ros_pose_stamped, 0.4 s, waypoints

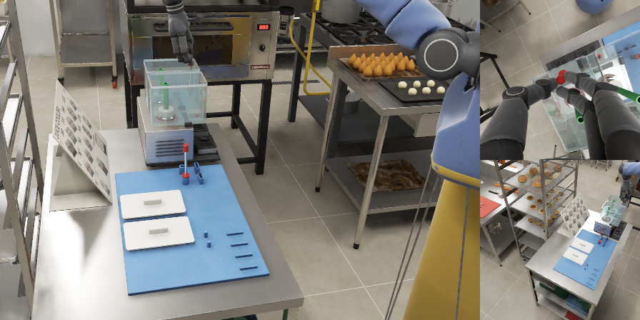R 33 -1122 325, -16 19 -97, 94 31 -9, 1, tips 0 -14 176, 15 16 178, -15 3 175. Base. Camera 1535 -42 1000, -75 -42 -51, -51 86 6
pose: {position: {x: 0.0325, y: -1.1221, z: 0.3252}, orientation: {x: -0.585, y: -0.802, z: -0.030, w: 0.119}}
gripper: {position: 0.0015}
thumb: {thumb_x: 0.0000, thumb_y: -0.0144, thumb_z: 0.1760}
index: {index_x: 0.0152, index_y: 0.0160, index_z: 0.1781}
middle: {middle_x: -0.0152, middle_y: 0.0031, middle_z: 0.1752}
base: {forward: 0.0000, left: 0.0000, turn_left: 0.000}

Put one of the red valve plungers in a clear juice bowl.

pose: {position: {x: 0.0350, y: -1.1212, z: 0.3224}, orientation: {x: -0.584, y: -0.802, z: -0.032, w: 0.118}}
gripper: {position: 0.0003}
thumb: {thumb_x: 0.0000, thumb_y: -0.0083, thumb_z: 0.1734}
index: {index_x: 0.0152, index_y: 0.0050, index_z: 0.1740}
middle: {middle_x: -0.0152, middle_y: 0.0036, middle_z: 0.1751}
base: {forward: -0.0001, left: 0.0000, turn_left: -0.001}
